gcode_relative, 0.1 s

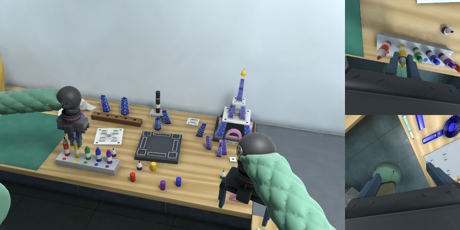R 537 -441 1049, 0 0 -100, 0 -100 0, 110. L 663 276 903, 0 1 -100, 27 -96 -1, 20. Base. Camera -110 -560 1767, 74 39 -55, 48 -87 3

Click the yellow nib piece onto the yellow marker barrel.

T2 G91 G1 X-0.4 Y-0.3 Z-4.1 A0.0 B0.0 C0.0 S0.0
